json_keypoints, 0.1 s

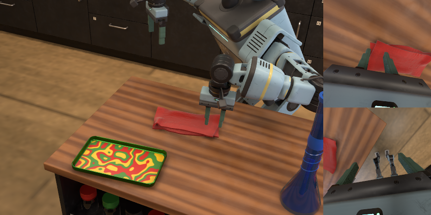R 459 20 205, 0 0 -100, 0 -100 0, 110. L 401 428 55, 4 -2 -100, 83 -56 5, 36. Camera 965 1403 891, -29 -76 -57, -94 35 1
{"right": {"points": [459.4, 19.7, 325.3, 459.4, 84.8, 205.4, 459.5, -45.2, 205.3]}, "left": {"points": [396.7, 431.0, 175.4, 424.4, 412.6, 56.8, 378.5, 443.7, 54.2]}}

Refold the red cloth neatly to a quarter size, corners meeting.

{"right": {"points": [459.3, 19.9, 325.4, 459.3, 85.0, 205.4, 459.3, -45.0, 205.3]}, "left": {"points": [396.9, 431.0, 173.4, 423.2, 413.4, 54.7, 379.8, 442.8, 52.3]}}
